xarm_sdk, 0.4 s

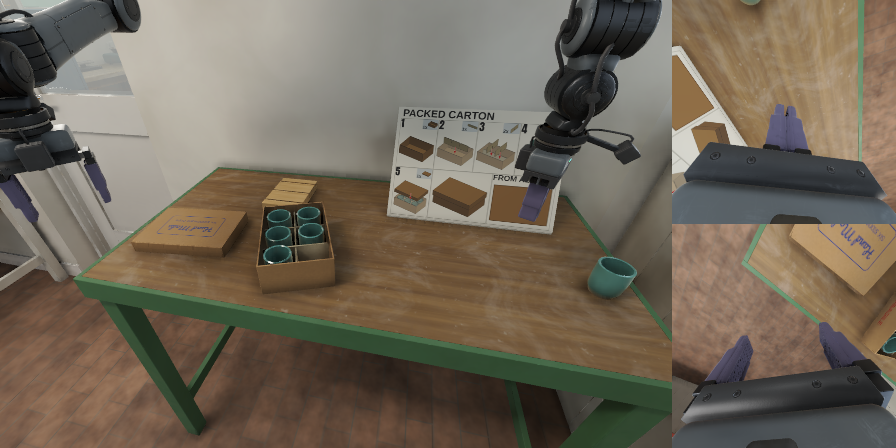R 228 -198 223, 0 0 -100, -73 69 0, 94. L 36 595 173, 0 0 -100, 87 -50 0, 4. Base. Camera 578 353 484, -80 -18 -57, -21 98 -2
right.set_servo_cartesian([227.6, -198.3, 223.4, -179.9, -0.2, -133.3])
right.set_gripper_position(850)
left.set_servo_cartesian([36.0, 594.5, 173.1, -179.9, 0.3, 60.0])
left.set_gripper_position(32)
base.move(0.0, 0.0, 0.0)

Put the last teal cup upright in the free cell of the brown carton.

left.set_servo_cartesian([36.4, 695.5, 183.1, -180.0, 0.2, 59.9])
left.set_gripper_position(61)
